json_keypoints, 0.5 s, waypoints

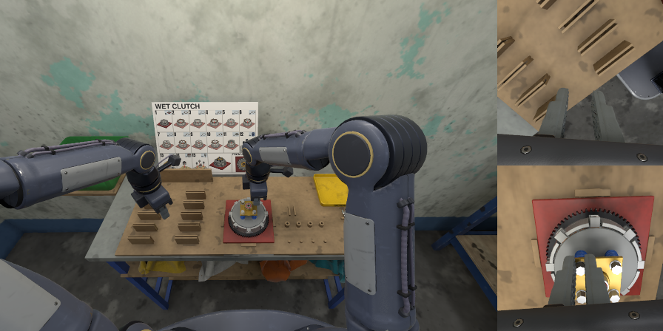R 485 -33 112, 0 0 -100, -100 -5 0, 9. L 413 246 164, 0 0 -100, -71 -70 0, 24. Base. Camera 54 0 723, 70 -1 -72, -1 -100 0
{"right": {"points": [484.9, -33.1, 232.3, 499.4, -32.1, 112.3, 470.4, -33.5, 112.3]}, "left": {"points": [412.8, 245.9, 283.6, 397.1, 230.6, 163.6, 428.3, 261.3, 163.6]}, "base": [0.0, 0.0, 0.000]}

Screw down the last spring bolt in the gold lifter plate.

{"right": {"points": [484.7, -33.3, 232.6, 506.5, -32.0, 112.6, 462.5, -33.7, 112.7]}, "left": {"points": [412.9, 245.9, 283.5, 397.1, 230.8, 163.5, 428.3, 261.5, 163.5]}, "base": [0.0, 0.2, 0.000]}
